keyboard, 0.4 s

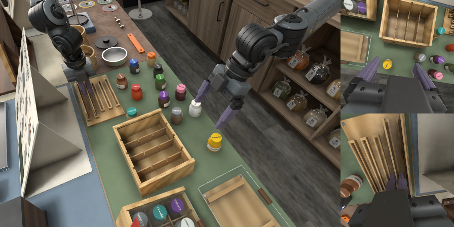R -309 576 593, 0 100 0, -89 0 -45, 11. L 118 456 390, -38 91 -19, -45 0 89, 94. Base. Camera 1415, 1 77 64, 100 -1 0

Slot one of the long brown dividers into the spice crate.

R> r4 x11
